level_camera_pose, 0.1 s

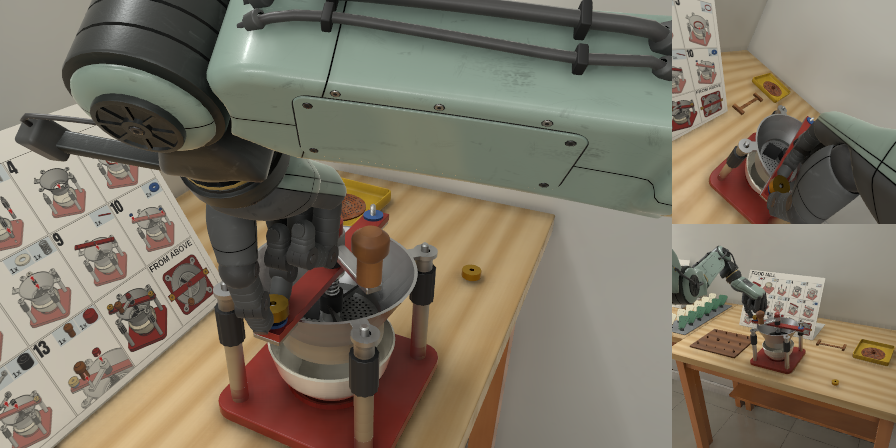R -58 294 390, -2 100 0, 34 0 94, 9, tips 19 36 148, 21 75 149, 9 54 76, -14 51 67. Base. Camera 482, -1 50 87, 100 2 0
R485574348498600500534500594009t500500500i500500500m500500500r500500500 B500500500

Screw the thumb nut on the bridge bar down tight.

R486574347500600500557500582000t503512497i502487496
